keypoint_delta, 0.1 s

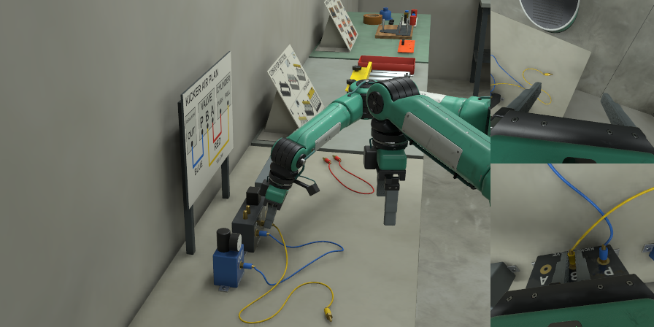R 49 885 1655, -24 97 6, -24 0 -97, 12. L 256 591 1171, 0 100 0, -7 0 -100, 110. Base. Camera 936, -1 39 92, 100 2 0

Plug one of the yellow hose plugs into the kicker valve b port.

R503498499498501487504501511 L501500500499500500499500500
